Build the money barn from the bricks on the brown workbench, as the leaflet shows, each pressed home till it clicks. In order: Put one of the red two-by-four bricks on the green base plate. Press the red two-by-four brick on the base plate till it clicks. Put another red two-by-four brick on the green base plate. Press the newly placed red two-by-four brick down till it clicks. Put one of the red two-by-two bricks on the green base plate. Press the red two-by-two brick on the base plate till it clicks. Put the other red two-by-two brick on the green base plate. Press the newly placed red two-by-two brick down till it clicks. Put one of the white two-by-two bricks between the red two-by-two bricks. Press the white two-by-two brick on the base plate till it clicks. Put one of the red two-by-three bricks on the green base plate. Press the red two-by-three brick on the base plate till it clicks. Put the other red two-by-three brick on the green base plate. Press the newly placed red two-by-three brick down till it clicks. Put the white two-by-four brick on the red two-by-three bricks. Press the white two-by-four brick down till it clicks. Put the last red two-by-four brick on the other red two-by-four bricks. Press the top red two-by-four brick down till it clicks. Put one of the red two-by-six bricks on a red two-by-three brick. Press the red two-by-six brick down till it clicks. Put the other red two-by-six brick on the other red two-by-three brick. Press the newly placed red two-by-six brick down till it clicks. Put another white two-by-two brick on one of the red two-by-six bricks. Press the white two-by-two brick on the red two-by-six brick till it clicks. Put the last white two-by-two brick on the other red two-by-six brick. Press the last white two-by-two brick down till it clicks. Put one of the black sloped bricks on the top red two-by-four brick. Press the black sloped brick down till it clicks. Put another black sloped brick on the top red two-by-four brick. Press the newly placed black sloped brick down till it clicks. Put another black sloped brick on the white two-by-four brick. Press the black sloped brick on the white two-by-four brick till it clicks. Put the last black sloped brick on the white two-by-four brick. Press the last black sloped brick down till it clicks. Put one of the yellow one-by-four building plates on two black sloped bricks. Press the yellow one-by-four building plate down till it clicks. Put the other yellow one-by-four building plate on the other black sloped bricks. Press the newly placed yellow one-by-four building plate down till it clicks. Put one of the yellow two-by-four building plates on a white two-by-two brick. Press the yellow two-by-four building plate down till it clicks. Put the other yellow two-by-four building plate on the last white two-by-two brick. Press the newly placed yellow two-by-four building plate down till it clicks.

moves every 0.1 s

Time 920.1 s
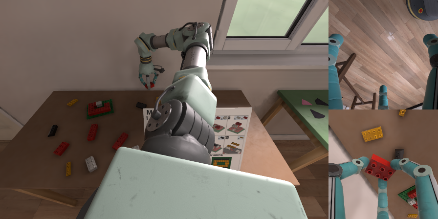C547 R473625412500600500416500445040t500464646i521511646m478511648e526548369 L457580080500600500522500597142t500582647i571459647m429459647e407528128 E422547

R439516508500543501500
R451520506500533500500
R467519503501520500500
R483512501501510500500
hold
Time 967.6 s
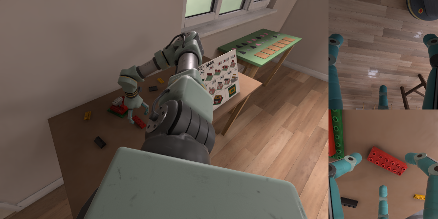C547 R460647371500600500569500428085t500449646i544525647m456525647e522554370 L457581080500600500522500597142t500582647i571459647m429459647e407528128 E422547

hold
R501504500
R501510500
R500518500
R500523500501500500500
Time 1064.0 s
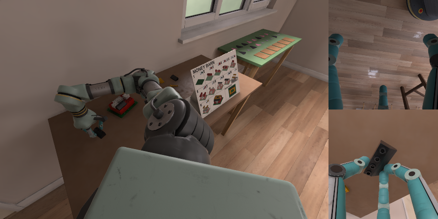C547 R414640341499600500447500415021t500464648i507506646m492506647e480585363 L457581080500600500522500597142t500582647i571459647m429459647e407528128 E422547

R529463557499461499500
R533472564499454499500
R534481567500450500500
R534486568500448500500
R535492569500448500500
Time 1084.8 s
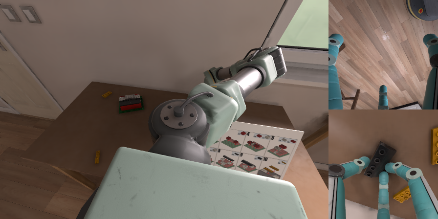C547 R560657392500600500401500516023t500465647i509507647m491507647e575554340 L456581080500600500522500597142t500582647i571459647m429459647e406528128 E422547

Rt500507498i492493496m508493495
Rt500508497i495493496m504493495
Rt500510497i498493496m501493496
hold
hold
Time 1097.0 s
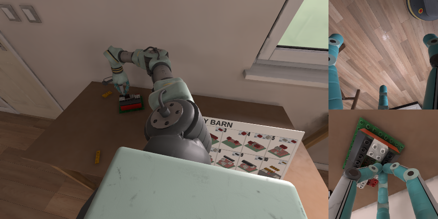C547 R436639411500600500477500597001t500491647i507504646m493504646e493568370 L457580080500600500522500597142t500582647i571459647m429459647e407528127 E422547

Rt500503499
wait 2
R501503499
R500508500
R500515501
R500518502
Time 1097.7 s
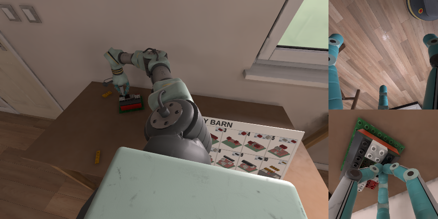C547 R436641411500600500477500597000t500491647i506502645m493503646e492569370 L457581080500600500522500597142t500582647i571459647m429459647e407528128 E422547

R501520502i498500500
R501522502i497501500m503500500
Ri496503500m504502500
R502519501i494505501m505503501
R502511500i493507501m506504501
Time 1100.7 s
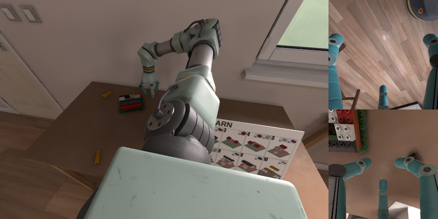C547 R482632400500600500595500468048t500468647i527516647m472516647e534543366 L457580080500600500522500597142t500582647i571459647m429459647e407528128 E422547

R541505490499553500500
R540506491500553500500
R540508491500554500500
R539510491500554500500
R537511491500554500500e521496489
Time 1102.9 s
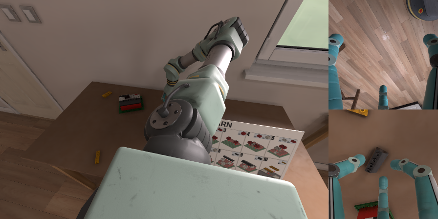C547 R510647394500600500443500418044t500455647i520511647m480511647e550541359 L457581080500600500522500597142t500582647i571459647m429459647e406528128 E422547

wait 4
R499503499
R499509499
R498517499
R500523500
R500523500
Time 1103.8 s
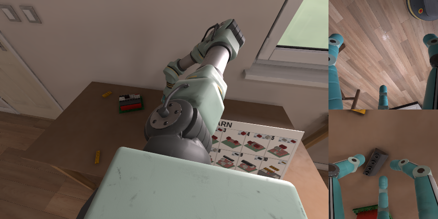C547 R510652393500600500443500418044t500455647i520511647m480511647e548543361 L457581080500600500522500597142t500582647i571459647m429459647e406528128 E422547

R501520500
R501512499
hold
hold
hold
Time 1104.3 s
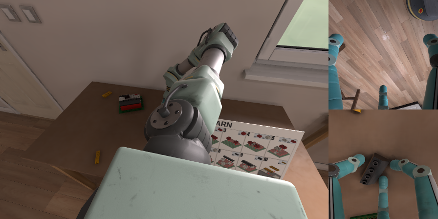C547 R510657393500600500443500418044t500455647i520511647m480511647e545546362 L457581080500600500522500597142t500582647i571459647m429459647e407528128 E422547

Rt500511500i493496501m507496501
hold
Ri492496500m508496500
Ri494497499m506497499
Rt500503499i495497498m507496497
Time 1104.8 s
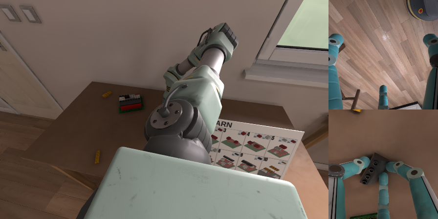C547 R510657393500600500443500418026t500464647i512507647m488508647e545546362 L457581080500600500522500597142t500582647i571459647m429459647e407528128 E422547

Rt500505499i494495498m507495497
Rt500506498i494494497m508494496
Rt500507498m506493496
Rt500508498i496493496m503492497
Rt500510498i497493496m500492498
hold
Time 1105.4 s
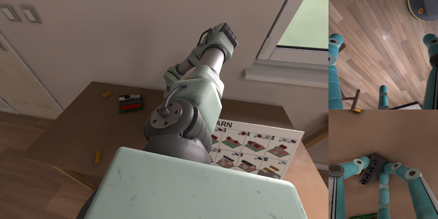C547 R510657393500600500443500418021t500464647i508506646m493506646e545546362 L457581080500600500522500597142t500582647i571459647m429459647e407528128 E422547

hold
R500488500
R500476500500499501500
R499466500500496501500e517488490
R498462500500491500500t500503499i504500501m496500501
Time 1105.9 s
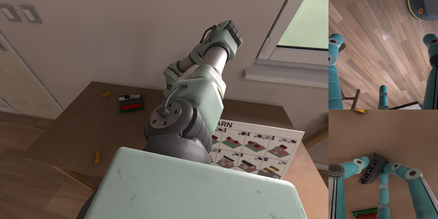C547 R510652394500600500444500417021t500464647i508506646m492506646e548543361 L457581080500600500522500597142t500582647i571459647m429459647e407528128 E422547

R492464502500480500500t500505499i506500502m493501501
R486467505500468500500t500507499i508499503m491501502
R480472508500457500500t500508498i508498503m492499501
R475476510500451500500t500508498i504496501m497497500
R472480511500447500500i499494498m502494498
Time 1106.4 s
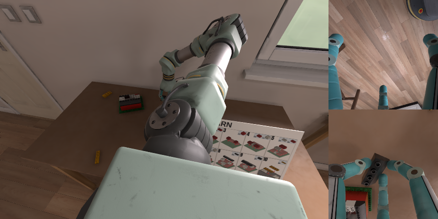C547 R504639396500600500485500401030t500468646i516508649m484509648e548539360 L457581080500600500522500597142t500582647i571459647m429459647e406528128 E422547

R471483511500446500500e485504508
R470485512500446500500
R469487512501446500500t500497501
R469489513501446500500t500496501
R469491512500446500500t500496501
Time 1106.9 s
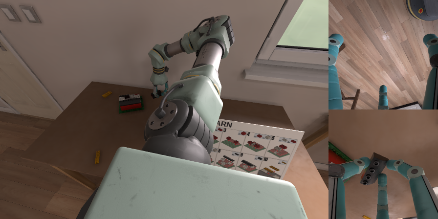C547 R491633401500600500559500419031t500464647i516505648m485506648e541541364 L457580080500600500522500597142t500582647i571459647m429459647e407528128 E422547

R468492513500446500500t500501499
R468493513500446500500t500505498i498498499m501496499
R468494513501446501500t500510497
R468496512501446500500
R468497513501446500500t500504500
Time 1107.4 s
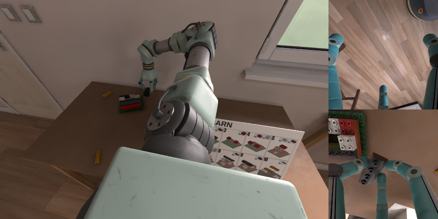C547 R478631407500600500599500483029t500464646i514506648m485505648e531546368 L457580080500600500522500597142t500582647i571459647m429459647e407528128 E422547

R467498512500446500500t500505500
R467498513500446500500t500507500
R467499513500446500500t500510499
R468501513501446500500t500512498
R468502512501446500500t500513497i500496499
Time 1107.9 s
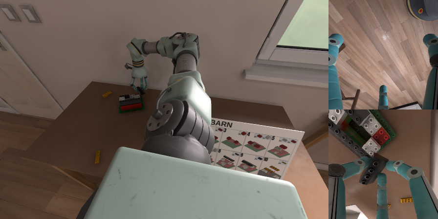C547 R464631413500600500582500557029t500466648i514507648m485506648e518556371 L457580080500600500522500597142t500582647i571459647m429459647e407528128 E422547

R470503511501446500500
R471504511501446500500e462518502
R475506510500446500500
R478507509500447500500
R482508507501451500500
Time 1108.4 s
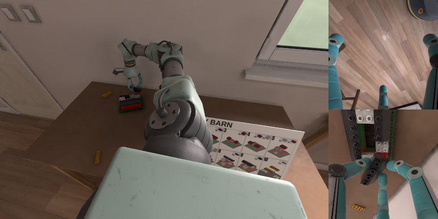C547 R452633418500600500520500598028t500467647i514508648m485508648e504563371 L457581080500600500522500597142t500582647i571459647m429459647e407528127 E422547

R486510505501458500500
R491512503501470500500
R496513501500482500500
R499509500
hold
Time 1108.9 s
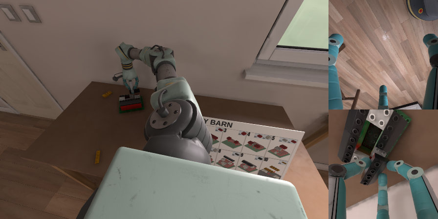C547 R448639419500600500478500598028t500467647i514508648m485508648e498567371 L457581080500600500522500597142t500582647i571459647m429459647e407528127 E422547

hold
R501499499
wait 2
R502488499
R506477498
R519469497501500501500
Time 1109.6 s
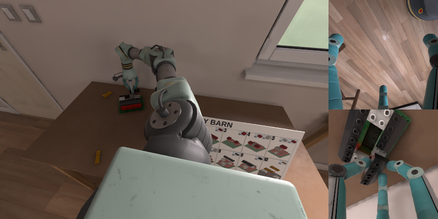C547 R449637419500600500478500598028t500467647i515508648m485508648e499566371 L457581080500600500522500597142t500582647i571459647m429459647e407528127 E422547

R534470494502500501500
R548480492503500501500
R555493490504500502500
R556508490505500502500
R553520491505500502500
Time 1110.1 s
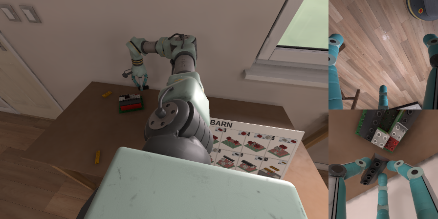C547 R466630417498600505478494597028t500467647i514508648m485508648e520555371 L457581080500600500522500598142t500582647i571459647m429459647e407528127 E422547

R545532492504500502500
R536541494504500502500
R525548495
R516549497502500501500
R508544498
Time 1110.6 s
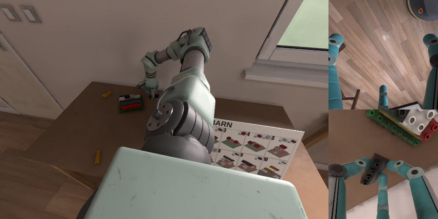C547 R480647414496599510478489597028t500467647i515508649m485508648e527551369 L457581080500600500522500597142t500582647i571459647m429459647e407528128 E422547

R504534499
R502520500
hold
hold
hold
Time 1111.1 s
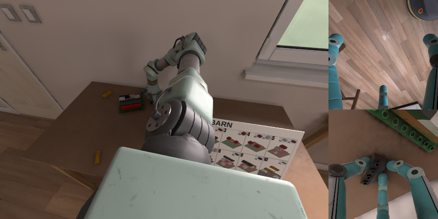C547 R481657415496599511478488597028t500467647i515508649m485508648e524555370 L457581080500600500522500597142t500582647i571459647m429459647e407528128 E422547

Rt500499500i500496499m501496499
Ri500499500m500498500
Ri501501500m499500500
Rt500499500i502502500m498502500
Rt500498500i504502500m496503500
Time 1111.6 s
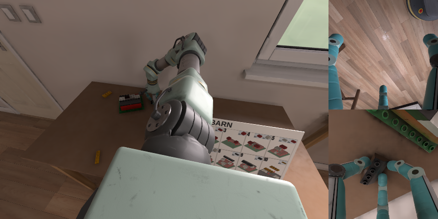C547 R481657414496599511478489597031t500465648i516509648m484508648e524555370 L457581080500600500522500597142t500582647i571459647m429459647e407528128 E422547

Rt500496500i505502500m496503500
Rt500490499i516509499m484510499
Rt500483499i522513498m479513499
Ri520512498m480512498
Rt500493500m488507499
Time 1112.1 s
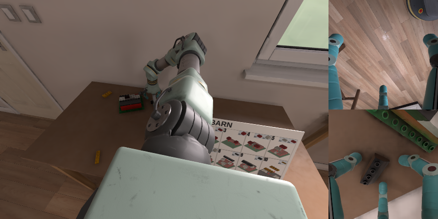C547 R481657414496599511478489597075t500448647i537521647m463521647e524555370 L457581080500600500522500597142t500582647i571459647m429459647e407528128 E422547

Rt500501500
Rt500505500
Rt500506500i500501500m499501500
hold
hold
hold
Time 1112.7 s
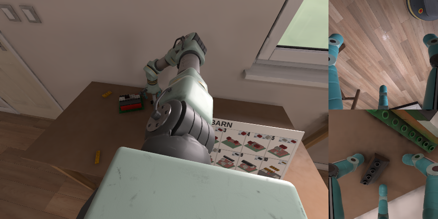C547 R481657414496599511478489597077t500454647i540523646m460523647e524555370 L457581080500600500522500597142t500582647i571459647m429459647e407528128 E422547

R501497499
R500492499
R500485499
R500480499
R501477499
R502477499
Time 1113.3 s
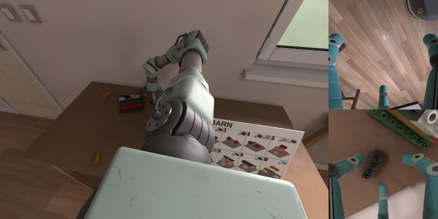C547 R481652414496599511478488597077t500454647i540523646m460523647e526552369 L457581080500600500522500597142t500582647i571459647m429459647e407528128 E422547

R501478499
R501485500
hold
R500497499
hold
hold
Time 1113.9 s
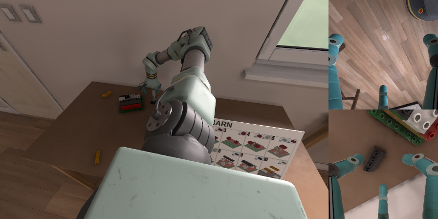C547 R480646414496599511478488597077t500454647i540523646m460523647e528550369 L457581080500600500522500597142t500582647i571459647m429459647e407528128 E422547

hold
R504486499497501499500
R507473499494501498500e507496498
R513462498492502497500
R516461497491502497500
R514472497
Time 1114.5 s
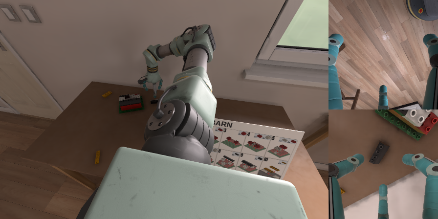C547 R484637414499600503479496598077t500454647i540523646m460523647e531547368 L457581080500600500522500597142t500582647i571459647m429459647e407528128 E422547

R509484498
hold
hold
hold
hold
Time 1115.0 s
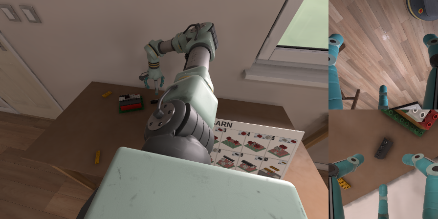C547 R486633413500600500480500598077t500454647i540523646m460523647e532546367 L457581080500600500522500597142t500582647i571459647m429459647e407528128 E422547

B501498502
B505495505
B507493507
B505495505
hold
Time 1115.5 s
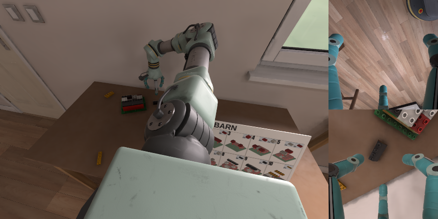C547 R486634413500600500480500598077t500454647i540523646m460523647e533546367 L457580080501600500522500597142t500582647i571459647m429459647e407528127 E422547

R502498499500500500500
hold
hold
R500499499
hold
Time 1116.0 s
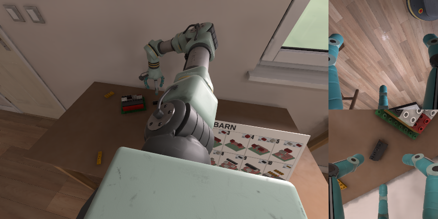C547 R486633413500600500480500598077t500454647i540523646m460523647e532546368 L457581080500600500522500597142t500582647i571459647m429459647e407528128 E422547

hold
hold
hold
hold
hold
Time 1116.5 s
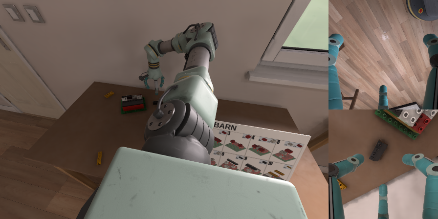C547 R486633413500600500480500598077t500454647i540523646m460523647e532546368 L457581080500600500522500597142t500582647i571459647m429459647e407528128 E422547

hold
R500513500t500509500i493496500m507496500
R500527500t500512500i490494500m510494500
R500538499t500512500i490494500m510494500
R500537500t500504499i496498499m504498499
R500525499t500512497i486492496m514492496
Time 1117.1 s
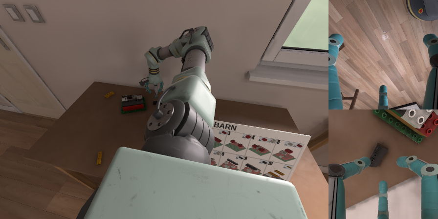C547 R485644413500600500480500598054t500466647i531518646m469518646e528550369 L457581080500600500522500597142t500582647i571459647m429459647e407528128 E422547

R501512500t500502500i498499500m502499500
R501502499500500500500t500509498i490494498m510494498
Rt500496501i503502502m497502502
Rt500497501
hold
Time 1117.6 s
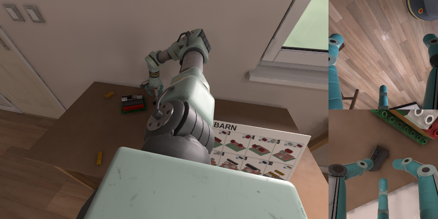C547 R485647413500600500480500598043t500470646i525515646m475515646e527552369 L457581080500600500522500597142t500582647i571459647m429459647e407528128 E422547

hold
hold
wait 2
Rt500487500i493495500m507496500
hold
hold
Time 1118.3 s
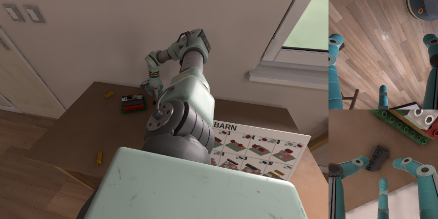C547 R485647413500600500480500598047t500459647i523513647m477513647e527552369 L457581080500600500522500597142t500582647i571459647m429459647e407528128 E422547

Rm503498500
hold
Ri499500500
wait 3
R501503500500501500500
R501509500
R501517500
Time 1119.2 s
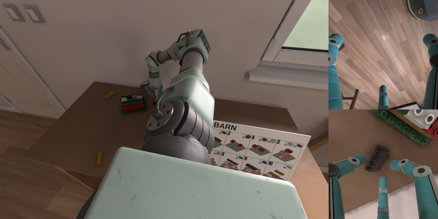C547 R485648413500600500481500598045t500455647i520511646m480512647e526552369 L457581080500600500522500597142t500582647i571459647m429459647e407528128 E422547

R501523500
R501524499
R501520499
R501512499
hold
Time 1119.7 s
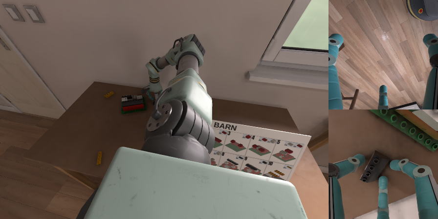C547 R486657413500600500481500598045t500455647i520511646m480512647e523557370 L457580080500600500522500597142t500582647i571459647m429459647e407528128 E422547

hold
hold
Rt500510500i494496501m507496500
Rt500511500m507496501
Ri493496501m507496501
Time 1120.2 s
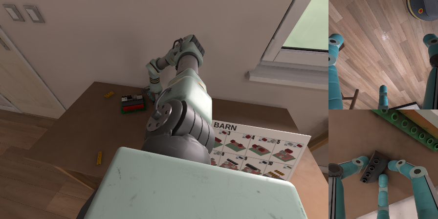C547 R486657414500600500481500598032t500464647i515509648m485509648e522557370 L457581080500600500522500597142t500582647i571459647m429459647e407528128 E422547

Ri494497499m506497499
Rt500502500i493496498m505497499
Rt500504499i490494496m507495497
Rt500505499i490493496m508494497
Rt500506498i491492495m507494496
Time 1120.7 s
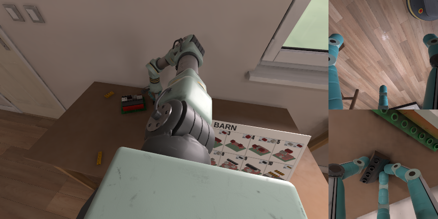C547 R486657414500600500481500598021t500464647i507506646m492506647e522557370 L457581080500600500522500597142t500582647i571459647m429459647e407528128 E422547

Rt500508498i495492497m505494497
Rt500510497i499492497m502494497
hold
hold
R500487499
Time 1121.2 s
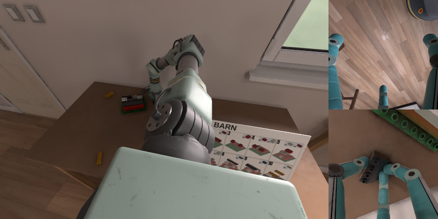C547 R486657413500600500481500598020t500464647i506506646m492506646e522557370 L457581080500600500522500597142t500582647i571459647m429459647e407528128 E422547

R498473499
R489453501
R477443502
R455446505
R437458507500499500500
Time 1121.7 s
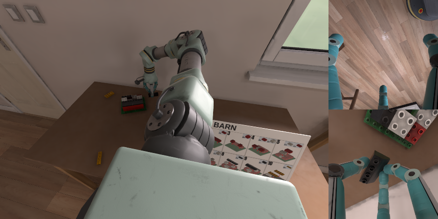C547 R476639415500600500481500598020t500464647i507506646m492506646e525552370 L457581080500600500522500597142t500582647i571459647m429459647e406528128 E422547

R427476508
R430491508500499500500
R447505505
R466512503
R485511501
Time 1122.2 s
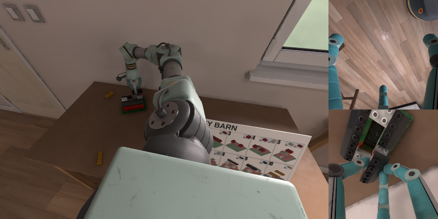C547 R453638418500600499480501598020t500464647i507506646m492506646e505564371 L457580080500600500522500597142t500582647i571459647m429459647e407528127 E422547

hold
hold
hold
hold
hold
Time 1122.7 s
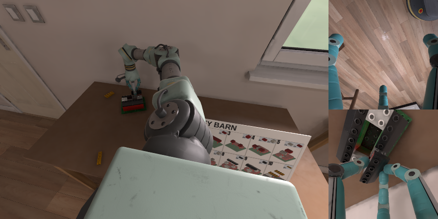C547 R452639418500600500480500598020t500464647i507506646m492506646e503565371 L457581080500600500522500597142t500582647i571459647m429459647e407528127 E422547

R500500499503499501500
R500502498505499501500
R501507498
R501511498502499501500
R501512498
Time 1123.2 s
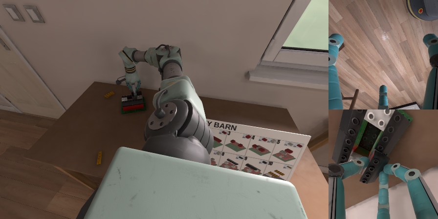C547 R452642418499600504478496598020t500464647i507506646m492506646e505565371 L457581080500600500522500597142t500582647i571459647m429459647e407528128 E422547

R500509498
R500505498
R500503498
R500502498
R500502498
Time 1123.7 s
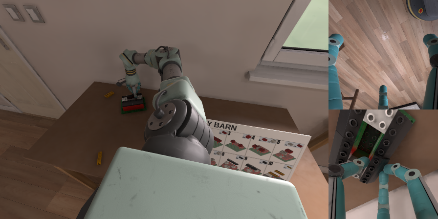C547 R452645417499600504478496597020t500464647i507506646m492506646e504567371 L457581080500600500522500597142t500582647i571459647m429459647e407528127 E422547

R500501498
hold
R501499499
R502499500
R501499500
hold
hold
hold
R501499499
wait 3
R501502499
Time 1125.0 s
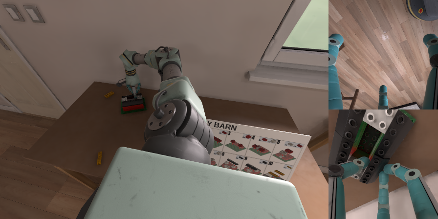C547 R452645417499600504478496597020t500464647i507506646m492506646e504567371 L457581080500600500522500597142t500582647i571459647m429459647e407528128 E422547

R501506499
R501509499
R501511499t500502500i505500501m497500501
Rt500503501i508500502m494500502
Rt500505501i511499503m492499503
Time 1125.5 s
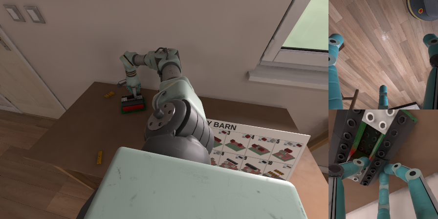C547 R452647418498600504478496598021t500464647i508506645m493506645e504568371 L457581080500600500522500598142t500582647i571459647m429459647e407528128 E422547

R501501500t500507500i512499504m489499504
R501497500t500509498i512498503m487498504
R501496500t500510496i509496502m486497504
hold
hold
